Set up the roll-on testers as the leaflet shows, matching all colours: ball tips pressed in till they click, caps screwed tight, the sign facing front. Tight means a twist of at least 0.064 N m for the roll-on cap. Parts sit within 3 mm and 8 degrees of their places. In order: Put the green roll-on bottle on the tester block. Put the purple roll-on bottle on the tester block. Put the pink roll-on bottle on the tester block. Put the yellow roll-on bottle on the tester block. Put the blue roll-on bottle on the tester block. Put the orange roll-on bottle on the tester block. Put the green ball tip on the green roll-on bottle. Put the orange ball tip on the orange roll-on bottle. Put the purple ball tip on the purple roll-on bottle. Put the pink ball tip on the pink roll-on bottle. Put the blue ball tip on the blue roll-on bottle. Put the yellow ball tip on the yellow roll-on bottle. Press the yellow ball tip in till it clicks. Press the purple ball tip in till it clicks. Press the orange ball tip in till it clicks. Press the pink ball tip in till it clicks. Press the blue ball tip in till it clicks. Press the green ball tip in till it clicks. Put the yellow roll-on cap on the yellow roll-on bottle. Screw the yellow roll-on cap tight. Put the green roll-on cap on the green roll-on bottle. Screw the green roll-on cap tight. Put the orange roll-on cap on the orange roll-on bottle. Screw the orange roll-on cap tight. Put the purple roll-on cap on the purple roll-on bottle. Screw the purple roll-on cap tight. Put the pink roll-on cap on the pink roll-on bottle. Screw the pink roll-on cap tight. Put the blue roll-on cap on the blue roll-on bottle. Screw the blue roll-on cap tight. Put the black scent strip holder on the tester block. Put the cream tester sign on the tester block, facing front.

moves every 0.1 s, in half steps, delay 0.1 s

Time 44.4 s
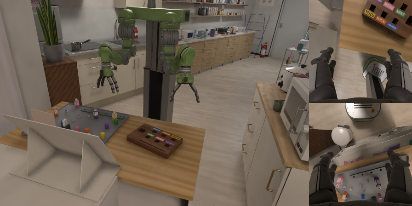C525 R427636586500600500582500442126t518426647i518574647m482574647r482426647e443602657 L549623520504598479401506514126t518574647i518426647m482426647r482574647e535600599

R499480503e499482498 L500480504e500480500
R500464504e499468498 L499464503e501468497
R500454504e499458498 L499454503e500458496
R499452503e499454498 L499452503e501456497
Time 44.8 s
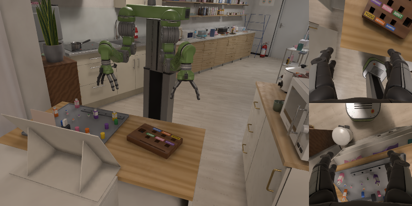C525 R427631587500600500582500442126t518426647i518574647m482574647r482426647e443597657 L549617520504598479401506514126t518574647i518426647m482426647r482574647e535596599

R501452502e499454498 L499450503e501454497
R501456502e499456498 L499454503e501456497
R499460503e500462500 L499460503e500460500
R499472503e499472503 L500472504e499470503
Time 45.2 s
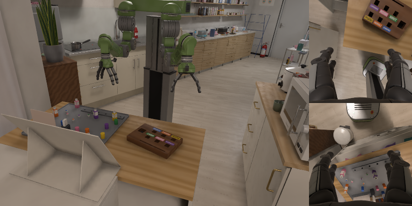C525 R427621586500600500582500442126t518426647i518574647m482574647r482426647e443587657 L549607520504598479401506514126t518574647i518426647m482426647r482574647e535586599

Le500488500
Re498498501 Le500498500
hold
R499498503
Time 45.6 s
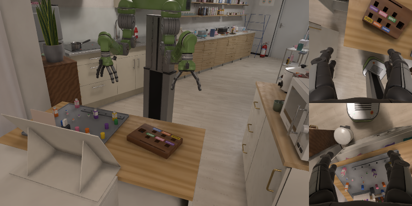C525 R427619586500600500582500442126t518426647i518574647m482574647r482426647e443584657 L549605520503598479401506514126t518574647i518426647m482426647r482574647e535582599

hold
B500500501
B503501507
L499498503 B507504518
B511506530
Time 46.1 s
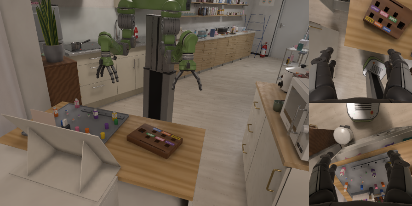C525 R428619585500600500583500444126t518426647i518574647m482574647r482426647e443584656 L551605521504598479401507512126t518574647i518426647m482426647r482574647e536582599

B515508540
B519510549
B522513558
B524514566
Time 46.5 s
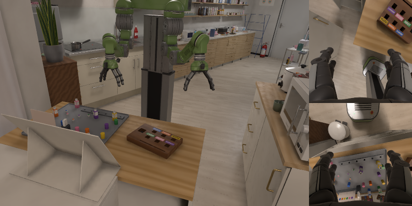C525 R439619568500600500589500455126t518426647i518574647m482574647r482426647e444584642 L570605520507598480400507499126t518574647i518426647m482426647r482574647e544582596

B526515571
B527516575
B528517577
B528517577
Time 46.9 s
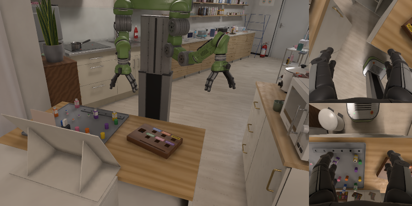C525 R464619543500600500597500476126t518426647i518574647m482574647r482426647e452584618 L602605526511598482403507477126t518574647i518426647m482426647r482574647e559582594

B528517576
B527516574
B525515569
B523513564
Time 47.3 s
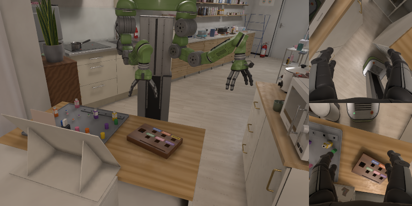C525 R494619524500600500600500498126t518426647i518574647m482574647r482426647e466584594 L633605538514598485411506456126t518574647i518426647m482426647r482574647e575582595

B521511556
B518510547
L493496503500500500500 B514508537
B509505526
